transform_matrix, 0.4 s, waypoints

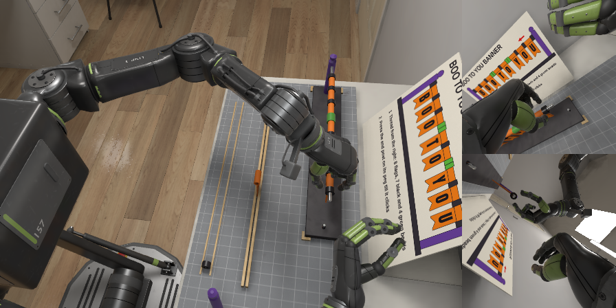R 734 7 238, 83 55 12, -56 79 27, 6, tips 15 36 124, 21 58 125, 4 58 125, -13 58 122, -28 60 109. L 644 150 151, 0 0 -100, -100 -1 0, 16, tips 15 -25 124, 15 -68 126, 6 -43 74, -10 -41 66, -21 -39 59. Base. Camera 561 -283 844, -16 57 -81, 98 17 -7
right matrix: -0.056 -0.557 0.828 0.734 0.285 0.786 0.548 0.007 -0.957 0.267 0.115 0.238; gripper: 0.006; thumb: 0.015 0.036 0.124; index: 0.021 0.058 0.125; middle: 0.004 0.058 0.125; ring: -0.013 0.058 0.122; little: -0.028 0.060 0.109
left matrix: 0.007 -1.000 0.001 0.644 -1.000 -0.007 -0.001 0.150 0.001 -0.001 -1.000 0.151; gripper: 0.016; thumb: 0.015 -0.025 0.124; index: 0.015 -0.068 0.126; middle: 0.006 -0.043 0.074; ring: -0.010 -0.041 0.066; little: -0.021 -0.039 0.059
base: 0.000 0.000 0.000

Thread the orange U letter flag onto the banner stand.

right matrix: -0.049 -0.563 0.825 0.734 0.282 0.785 0.552 0.007 -0.958 0.259 0.120 0.238; gripper: 0.007; index: 0.021 0.058 0.126; middle: 0.004 0.057 0.126; little: -0.027 0.061 0.109
left matrix: 0.001 -1.000 0.001 0.602 -1.000 -0.001 -0.004 0.163 0.004 -0.001 -1.000 0.161; gripper: 0.015; thumb: 0.015 -0.026 0.124; index: 0.016 -0.069 0.126; middle: 0.006 -0.044 0.074; ring: -0.010 -0.041 0.065
